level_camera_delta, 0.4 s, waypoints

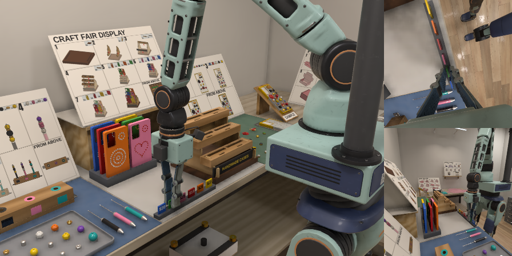R -53 537 931, -2 100 1, 73 2 -68, 14. Base. Camera 575, 0 34 94, 100 0 0

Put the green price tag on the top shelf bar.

R500500500500500500486 B500500500
